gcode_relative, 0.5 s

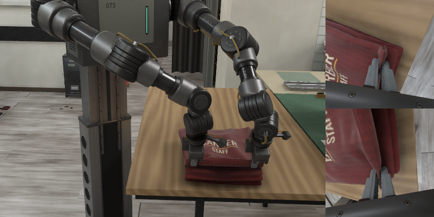R 421 105 83, -36 24 -90, 75 -50 -44, 8. L 536 279 83, -37 25 -90, 75 -50 -44, 8. Base. Camera 1305 -577 695, -79 49 -35, 52 85 2

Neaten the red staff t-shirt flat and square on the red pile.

T1 G91 G1 X7.2 Y-4.5 Z10.9 A-0.7 B-1.6 C0.0 S47.4
T2 G91 G1 X6.3 Y-4.3 Z10.3 A-1.1 B-1.8 C-0.1 S47.3
